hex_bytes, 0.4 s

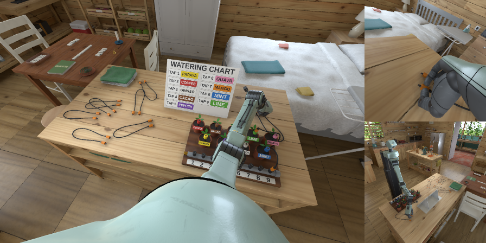R 470 711 616, -1 97 23, 99 -3 16, 0, tips 23 41 128, 25 68 131, 8 53 78, -14 51 69. Base. Camera 1548, 0 79 61, 100 0 0

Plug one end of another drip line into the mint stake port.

7EB8097307F282E6EBFFF8008008008008008008008008008008067F1800800800
